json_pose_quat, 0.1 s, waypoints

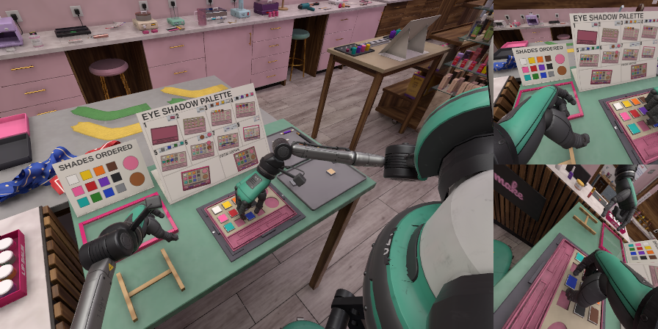R 410 -172 31, 0 0 -100, 41 91 0, 17, tips 15 25 125, 15 70 126, 6 43 74, -10 40 66, -22 39 59. L 539 31 107, -20 -53 -82, -94 35 0, 45, tips 15 -6 124, 15 -87 126, 6 -44 74, -10 -40 66, -22 -39 59. Base. Camera 171 262 658, 39 -65 -66, -85 -53 3
{"right": {"position": [0.410, -0.172, 0.031], "rotation": [0.001, 0.212, 0.977, 0.002], "gripper": 0.017, "thumb": [0.015, 0.025, 0.125], "index": [0.015, 0.070, 0.126], "middle": [0.006, 0.043, 0.074], "ring": [-0.010, 0.040, 0.066], "little": [-0.022, 0.039, 0.059]}, "left": {"position": [0.539, 0.031, 0.107], "rotation": [0.247, 0.542, -0.785, 0.170], "gripper": 0.045, "thumb": [0.015, -0.006, 0.124], "index": [0.015, -0.087, 0.126], "middle": [0.006, -0.044, 0.074], "ring": [-0.010, -0.040, 0.066], "little": [-0.022, -0.039, 0.059]}, "base": [0.000, 0.000, 0.000]}

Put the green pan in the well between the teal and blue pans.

{"right": {"position": [0.409, -0.175, 0.039], "rotation": [0.001, 0.214, 0.977, 0.002], "ring": [-0.010, 0.041, 0.066], "little": [-0.021, 0.039, 0.059]}, "left": {"position": [0.539, 0.030, 0.107], "rotation": [0.245, 0.542, -0.786, 0.168], "index": [0.015, -0.088, 0.126], "ring": [-0.010, -0.040, 0.065], "little": [-0.021, -0.039, 0.059]}}
